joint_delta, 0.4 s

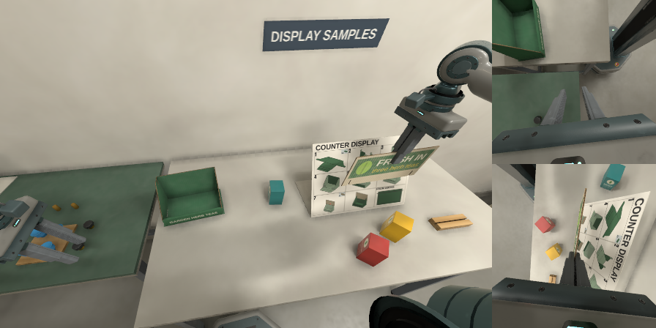R joints 109 85 -94 114 97 -104 -59, 438 -532 310, -2 -1 -100, 100 -3 -2, 2. L joints 76 86 -82 129 96 -75 -46, 405 391 182, 1 -26 -97, -100 -4 0, 40. Torso joints 807. Base. Head -11 45. Camera 133 -17 685, 70 -14 -70, -20 -98 0

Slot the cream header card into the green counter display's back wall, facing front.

R511385472546539550653501 L502501502501503498500500 T498 B500500500 E501500
